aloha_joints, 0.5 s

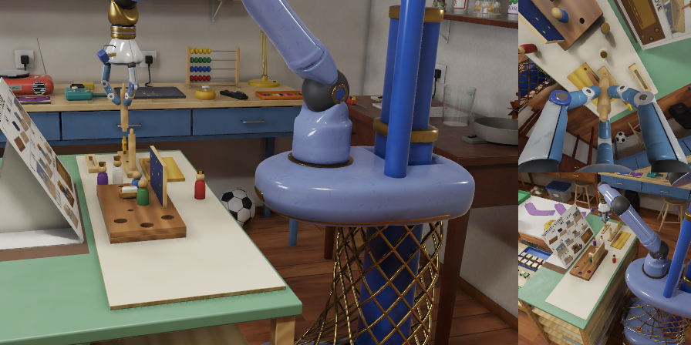R joints -17 39 -63 88 35 75 17, 506 -200 215, 1 -1 -100, 38 -92 1, 12, tips 0 -15 145, 12 6 145, -12 7 145. Torso joints 507. Base. Camera 696 1396 521, -31 -90 -29, -95 31 4
[-0.297, 0.673, -1.101, 1.536, 0.613, 1.301, 0.305, 0.09, 0.000, -0.015, 0.145, 0.012, 0.006, 0.145, -0.012, 0.007, 0.145, 0.507, 0.000, 0.000, 0.000]

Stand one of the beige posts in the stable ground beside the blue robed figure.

[-0.546, 0.725, -1.059, 1.686, 0.685, 1.149, 0.514, 0.00, 0.000, -0.002, 0.139, -0.004, -0.003, 0.136, 0.003, -0.003, 0.136, 0.507, 0.000, 0.000, 0.000]
